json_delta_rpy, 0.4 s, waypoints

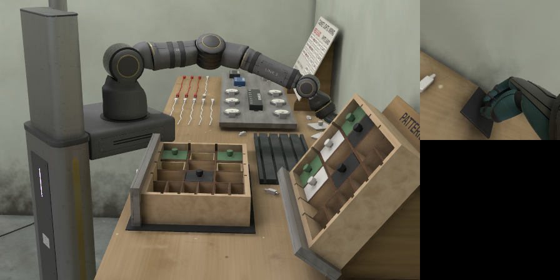R 562 -422 35, 3 -4 -100, 52 -85 5, 9, tips 13 30 104, 18 52 105, 3 51 105. Base. Camera -740 -1425 593, 59 74 -32, 79 -62 1

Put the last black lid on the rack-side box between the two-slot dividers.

{"arm": {"position": {"x": -14.4, "y": 1.0, "z": 84.5}, "rotation": {"roll": 0.0, "pitch": 0.0, "yaw": 9.3}, "grip": 0.00, "thumb": {"thumb_x": 1.0, "thumb_y": 18.0, "thumb_z": -7.0}, "index": {"index_x": -0.3, "index_y": -12.2, "index_z": -5.2}, "middle": {"middle_x": 1.1, "middle_y": -8.0, "middle_z": -3.5}}, "base": {"forward": 0.2, "left": -0.1, "turn_left": 0.0}}
